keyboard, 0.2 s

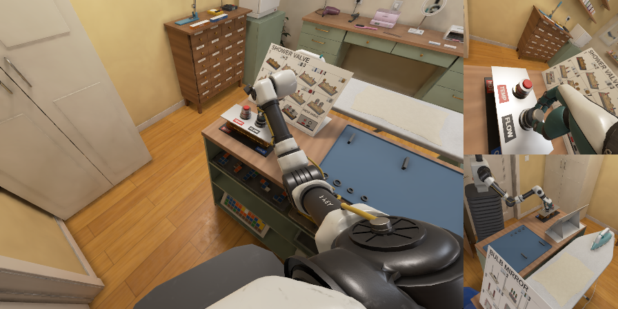R 130 504 634, -1 100 0, -8 0 100, 20, tips 15 30 124, 24 64 125, 6 65 125, -10 43 56, -22 41 51. Base. Head -25 50. Camera 643, 0 77 63, 100 0 0

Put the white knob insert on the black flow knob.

> f1 x14 thumb -1 0 0 index 0 -1 0
